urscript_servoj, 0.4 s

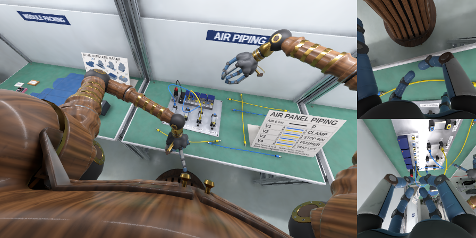R joints 44 90 -95 87 117 -64 -94, 767 -117 344, 0 54 -84, -64 64 41, 27, tips 0 -24 179, 23 0 179, 0 23 179, -23 0 179. L joints 40 74 -127 131 64 -70 40, 326 82 65, -21 -6 -98, -52 85 6, 20, tips 0 20 163, 146 0 157, 0 -19 163, -143 0 161. Torso joints 443. Base. Camera 103 16 871, 49 13 -86, 25 -97 0
servoj([0.7644, 1.5788, -1.6572, 1.5198, 2.0338, -1.1093, -1.6440]) # right
rq_move(219) # right
set_thumb([0.000, -0.024, 0.179]) # right
set_index([0.023, 0.000, 0.179]) # right
set_middle([0.000, 0.023, 0.179]) # right
set_ring([-0.023, 0.000, 0.179]) # right
servoj([0.7061, 1.2902, -2.2196, 2.2891, 1.1165, -1.2213, 0.6939]) # left
rq_move(229) # left
set_thumb([0.000, 0.020, 0.163]) # left
set_index([0.146, 0.000, 0.157]) # left
set_middle([0.000, -0.019, 0.163]) # left
set_ring([-0.143, 0.000, 0.161]) # left
set_torso([0.443])
set_base([0.000, 0.000, 0.0000])

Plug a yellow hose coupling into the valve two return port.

set_index([0.024, 0.000, 0.179]) # right
set_middle([0.000, 0.024, 0.179]) # right
servoj([0.7529, 1.2450, -2.1841, 2.2718, 1.0549, -1.2739, 0.9423]) # left
set_thumb([0.000, 0.020, 0.162]) # left
set_ring([-0.147, 0.000, 0.156]) # left
set_base([0.000, 0.000, -0.0001])
